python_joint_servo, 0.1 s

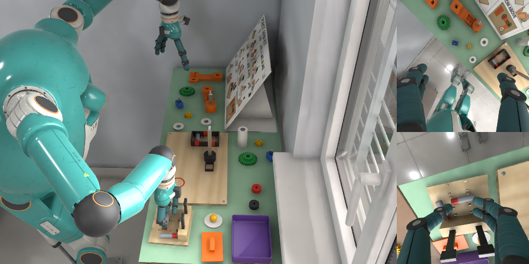R joints 66 77 -70 128 70 -73 -1, 356 -257 43, 0 1 -100, 33 94 1, 37, tips 0 -28 146, 12 26 147, -12 26 147. L joints 86 86 -52 124 -78 95 8, 397 270 261, 0 0 -100, 60 -80 0, 126, tips 0 75 145, 12 -74 147, -12 -74 147. Torso joints 437. Base. Camera 414 -1147 1114, 3 76 -65, 100 -7 -3
right.servo_j([1.153, 1.345, -1.224, 2.229, 1.217, -1.273, -0.025])
right.gripper.move(0.037)
right.move_thumb(0.000, -0.028, 0.146)
right.move_index(0.012, 0.026, 0.147)
right.move_middle(-0.012, 0.026, 0.147)
left.servo_j([1.498, 1.495, -0.903, 2.165, -1.368, 1.656, 0.133])
left.gripper.move(0.126)
left.move_thumb(0.000, 0.075, 0.145)
left.move_index(0.012, -0.074, 0.147)
left.move_middle(-0.012, -0.074, 0.147)
torso.move(0.437)
base.move(0.000, 0.000, 0.000)

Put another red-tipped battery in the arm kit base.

right.servo_j([1.135, 1.327, -1.235, 2.213, 1.187, -1.260, -0.023])
right.gripper.move(0.052)
right.move_thumb(0.000, -0.035, 0.146)
right.move_index(0.012, 0.034, 0.146)
right.move_middle(-0.012, 0.033, 0.147)
